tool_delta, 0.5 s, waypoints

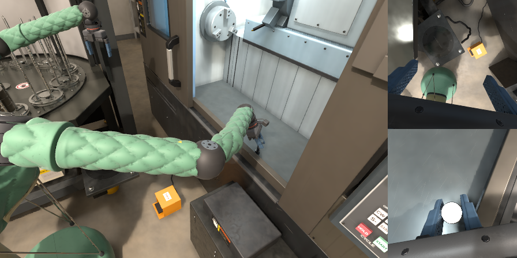R 365 781 802, 52 82 -25, -44 0 -90, 27. L -521 434 1168, 0 100 0, 96 0 -27, 110. Camera 1580, 0 64 76, 100 0 0

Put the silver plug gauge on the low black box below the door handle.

R520502473500500500473 L500501500500500500500
